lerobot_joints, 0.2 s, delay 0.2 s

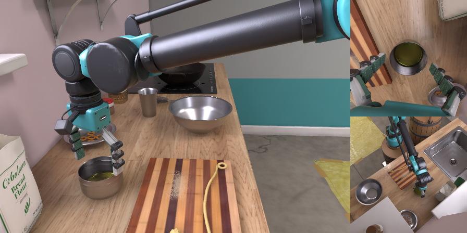R joints -73 26 105 0 90 99, 404 614 70, 0 0 -100, 43 90 0, 116. Camera -89 367 439, 90 10 -43, 10 -99 -3
{"j1.pos": -73.5, "j2.pos": 26.5, "j3.pos": 104.9, "j4.pos": 0.0, "j5.pos": 89.8, "j6.pos": 98.8, "grip.pos": 100}

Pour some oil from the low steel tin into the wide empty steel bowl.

{"j1.pos": -73.5, "j2.pos": 27.8, "j3.pos": 109.7, "j4.pos": 0.0, "j5.pos": 89.9, "j6.pos": 98.8, "grip.pos": 100}
